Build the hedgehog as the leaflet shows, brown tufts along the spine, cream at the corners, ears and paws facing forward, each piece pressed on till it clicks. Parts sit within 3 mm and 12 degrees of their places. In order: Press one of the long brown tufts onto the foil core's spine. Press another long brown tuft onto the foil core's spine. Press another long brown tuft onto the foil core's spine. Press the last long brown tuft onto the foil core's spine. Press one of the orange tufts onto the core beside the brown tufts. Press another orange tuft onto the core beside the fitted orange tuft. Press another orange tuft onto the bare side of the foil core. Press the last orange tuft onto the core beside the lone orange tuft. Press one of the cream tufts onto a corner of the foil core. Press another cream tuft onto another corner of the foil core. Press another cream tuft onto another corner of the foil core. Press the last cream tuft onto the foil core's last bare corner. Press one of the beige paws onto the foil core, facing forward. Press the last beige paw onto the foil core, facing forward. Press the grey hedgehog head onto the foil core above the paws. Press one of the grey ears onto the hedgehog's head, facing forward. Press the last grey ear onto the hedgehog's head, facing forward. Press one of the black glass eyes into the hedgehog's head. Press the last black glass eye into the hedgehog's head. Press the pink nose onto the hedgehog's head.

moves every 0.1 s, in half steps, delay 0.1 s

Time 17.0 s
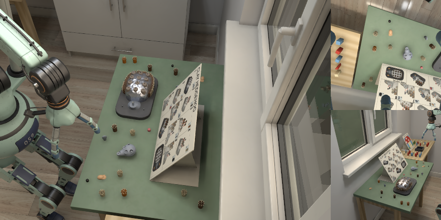C551 R432713399500600500535500594142t500418647i571541647m429541647e365631451

hold
B504497503
B513491510
B524483518
B534476524
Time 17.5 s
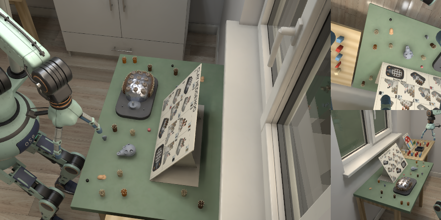C551 R437712396500600500532500595142t500418647i571541647m429541647e369631446

B538474527
B535476525
B526481520
B514489511
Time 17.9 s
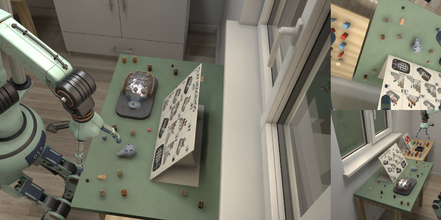C551 R453713387500600500525500597142t500418647i571541647m429541647e380631433

hold
B500501500
B500501500
B502499501
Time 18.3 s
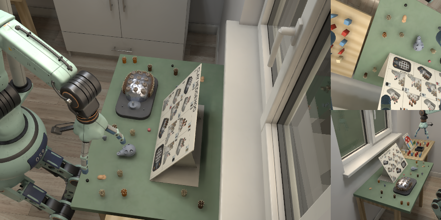C551 R454712387500600500524500597142t500418647i571541647m429541647e381631432

B503497502
B504497503
B504497503
B505496504
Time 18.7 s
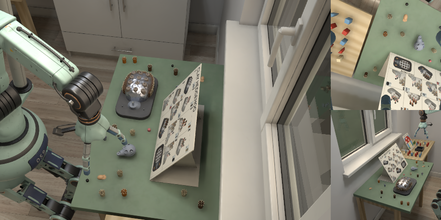C551 R455712386500600500523500597142t500418647i571541647m429541647e383631430

B506495504
B507495505
B507495505
B507495505
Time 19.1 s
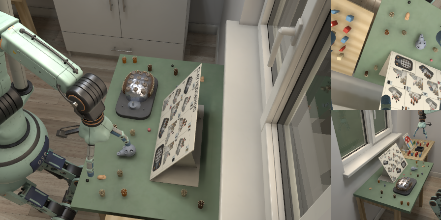C551 R458713385500600500522500598142t500418647i571541647m429541647e385631428

B507495505
B508495506
B508494506
B508494506
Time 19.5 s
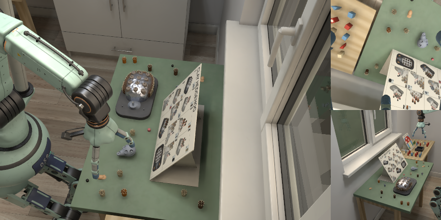C551 R462712383500600500520500598142t500418647i571541647m429541647e388631425

B508494506
B509494507
B509494507
B509494506
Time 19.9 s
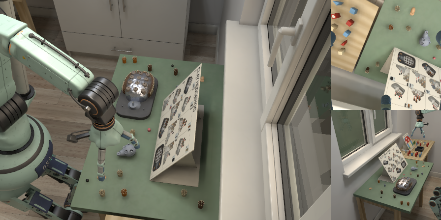C551 R466713381500600500518500598142t500418647i571541647m429541647e391631422

B508494506
B508494506
B508494506
B508494506
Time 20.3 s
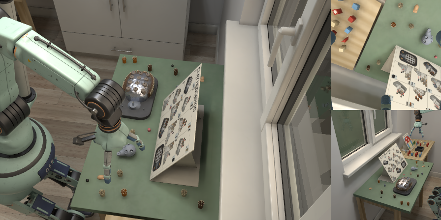C551 R470712380500600500517500599142t500418647i571541647m429541647e394631419

B507494506
B507495505
B507495504
B506496504
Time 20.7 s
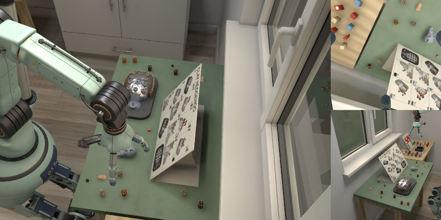C551 R473712378500600500515500599142t500418647i571541647m429541647e397631416

B505496504
B505497504
B504497503
B503497503
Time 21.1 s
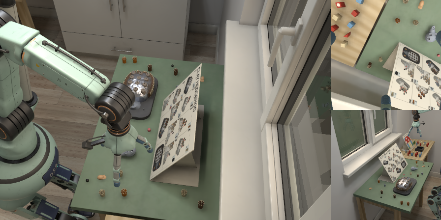C551 R476713378500600500514500599142t500418647i571541647m429541647e399631415

B503498502
B502499502
hold
B501499500
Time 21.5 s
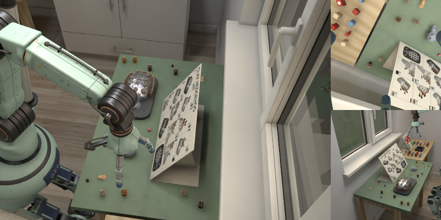C551 R477713377500600500513500599142t500418647i571541647m429541647e400631414

hold
hold
hold
hold
